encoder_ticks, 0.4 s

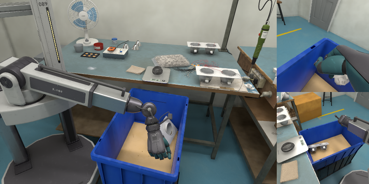R joints -48 78 133 -41 -60 106, 591 447 655, 21 28 -94, 81 -58 0, 0, tips 37 63 103, 19 32 73, 4 29 80, -8 27 74, -19 28 67. Torso joints 470. Camera 1016 22 1387, -71 46 -54, 54 84 1
1505,2930,133,1582,1362,3251,0,37,63,103,19,32,73,4,29,80,-8,27,74,-19,28,67,470

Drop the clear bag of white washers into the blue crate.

1504,2930,133,1581,1362,3251,0,32,61,101,19,31,68,6,29,69,-9,26,68,-18,28,65,470
